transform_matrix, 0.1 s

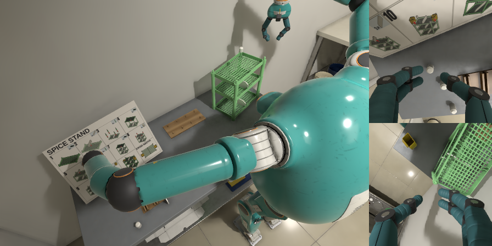R 420 -276 376, 1 0 -100, 73 68 1, 28, tips 0 -23 145, 12 22 146, -12 22 147. L 334 661 79, 3 10 -99, -31 -95 -10, 31, tips 0 27 144, 12 -21 146, -12 -21 145. Base. Camera -174 498 883, 60 -26 -76, -52 -85 -12
right matrix: -0.682 0.731 0.009 0.420 0.731 0.682 0.004 -0.276 -0.003 0.010 -1.000 0.376; gripper: 0.028; thumb: 0.000 -0.023 0.145; index: 0.012 0.022 0.146; middle: -0.012 0.022 0.147
left matrix: 0.951 -0.309 0.032 0.334 -0.310 -0.946 0.096 0.661 0.001 -0.102 -0.995 0.079; gripper: 0.031; thumb: 0.000 0.027 0.144; index: 0.012 -0.021 0.146; middle: -0.012 -0.021 0.145
base: 0.000 0.000 0.000

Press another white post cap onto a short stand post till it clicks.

right matrix: -0.682 0.731 0.009 0.420 0.731 0.682 0.004 -0.276 -0.003 0.009 -1.000 0.376; index: 0.012 0.021 0.146
left matrix: 0.951 -0.309 0.034 0.334 -0.310 -0.945 0.100 0.661 0.001 -0.106 -0.994 0.079; gripper: 0.023; thumb: 0.000 0.022 0.144; index: 0.012 -0.022 0.146; middle: -0.012 -0.022 0.146
